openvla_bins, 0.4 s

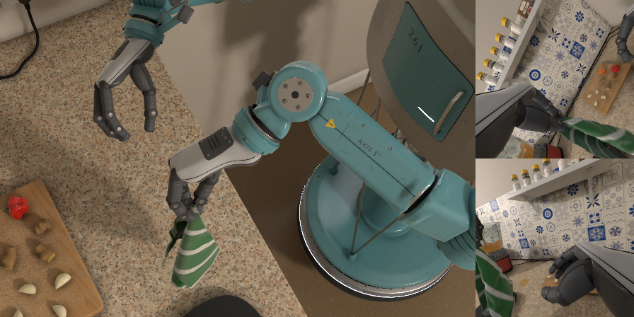R -158 -47 1108, 28 95 14, -88 31 -37, 27, tips 15 27 124, 21 68 125, 4 70 125. L -62 64 952, -17 73 66, 92 -13 38, 0, tips 15 -40 126, 23 -49 125, 5 -50 127. Camera 2094, 4 -44 -90

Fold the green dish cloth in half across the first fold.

140 130 138 124 127 110 76 128 128 128 128 128 128 128 128 128 139 122 130 124 152 179 0 128 128 128 128 128 128 128 128 128
